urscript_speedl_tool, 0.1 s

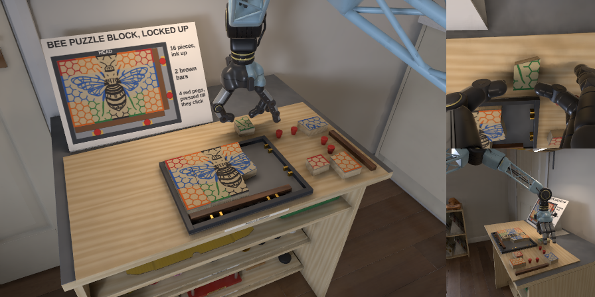R 59 534 827, 3 100 1, 95 -3 31, 43, tips 0 -34 158, 30 98 175, 0 32 161, -30 97 175. Camera 591, 1 62 79, 100 -1 0

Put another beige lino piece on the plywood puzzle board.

speedl(in_tool([-0.142, -0.174, -0.005, 0.10, -0.15, -0.04]), a=5)
rq_move(170)
set_thumb([0.000, 0.000, 0.000])
set_index([0.000, 0.018, -0.009])
set_middle([0.000, 0.000, 0.000])
set_ring([0.000, 0.019, -0.019])
